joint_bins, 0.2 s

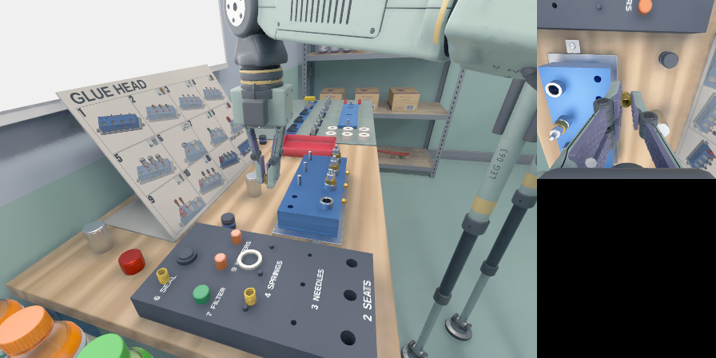R joints -20 113 81 94 -113 -96 -123, 662 -257 69, 1 0 -100, 73 -69 1, 10. Torso joints 587. Base. Camera 828 105 277, -37 -80 -48, -89 45 -6

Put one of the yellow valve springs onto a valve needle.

130 124 114 148 126 124 109 13 128 128 128 128
